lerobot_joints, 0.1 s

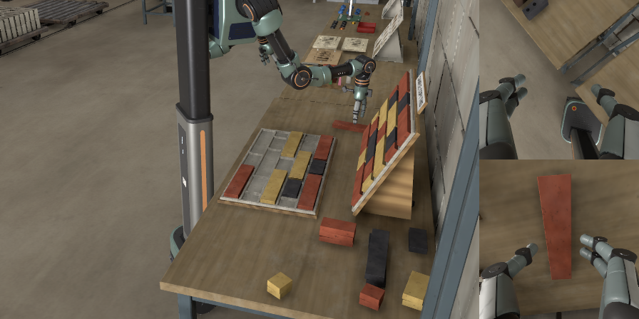R joints 25 -1 71 -1 -96 -42, 551 -233 918, 0 0 -100, 74 67 0, 65, tips 0 -42 145, 12 40 146, -12 41 146. L joints -17 9 132 -1 -92 102, 400 291 1010, 39 14 -91, 16 -98 -8, 102, tips 0 60 146, 12 -59 147, -12 -59 147. Torso joints 879. Base. Camera -702 -1860 1791, 35 81 -48, 92 -39 0
{"right_j1.pos": 24.9, "right_j2.pos": -0.6, "right_j3.pos": 70.9, "right_j4.pos": -0.5, "right_j5.pos": -95.9, "right_j6.pos": -42.2, "right_grip.pos": 52, "right_thumb_x.pos": 0.0, "right_thumb_y.pos": -41.8, "right_thumb_z.pos": 144.9, "right_index_x.pos": 11.5, "right_index_y.pos": 40.2, "right_index_z.pos": 146.3, "right_middle_x.pos": -11.5, "right_middle_y.pos": 40.8, "right_middle_z.pos": 146.5, "left_j1.pos": -16.6, "left_j2.pos": 9.0, "left_j3.pos": 132.1, "left_j4.pos": -1.0, "left_j5.pos": -92.3, "left_j6.pos": 102.1, "left_grip.pos": 81, "left_thumb_x.pos": 0.0, "left_thumb_y.pos": 59.8, "left_thumb_z.pos": 145.8, "left_index_x.pos": 11.5, "left_index_y.pos": -59.3, "left_index_z.pos": 146.7, "left_middle_x.pos": -11.5, "left_middle_y.pos": -58.8, "left_middle_z.pos": 146.7, "t1.pos": 879.4, "forward.pos": 0.0, "left.pos": 0.0, "turn_left.pos": 0.0}

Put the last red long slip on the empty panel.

{"right_j1.pos": 25.2, "right_j2.pos": -0.3, "right_j3.pos": 69.0, "right_j4.pos": -0.3, "right_j5.pos": -94.1, "right_j6.pos": -42.2, "right_grip.pos": 52, "right_thumb_x.pos": 0.0, "right_thumb_y.pos": -41.5, "right_thumb_z.pos": 144.8, "right_index_x.pos": 11.5, "right_index_y.pos": 40.6, "right_index_z.pos": 146.4, "right_middle_x.pos": -11.5, "right_middle_y.pos": 41.1, "right_middle_z.pos": 146.5, "left_j1.pos": -16.6, "left_j2.pos": 9.0, "left_j3.pos": 132.1, "left_j4.pos": -1.1, "left_j5.pos": -92.3, "left_j6.pos": 102.1, "left_grip.pos": 81, "left_thumb_x.pos": 0.0, "left_thumb_y.pos": 59.3, "left_thumb_z.pos": 145.4, "left_index_x.pos": 11.5, "left_index_y.pos": -58.9, "left_index_z.pos": 146.7, "left_middle_x.pos": -11.5, "left_middle_y.pos": -59.4, "left_middle_z.pos": 147.2, "t1.pos": 879.4, "forward.pos": 0.0, "left.pos": 0.0, "turn_left.pos": 0.0}
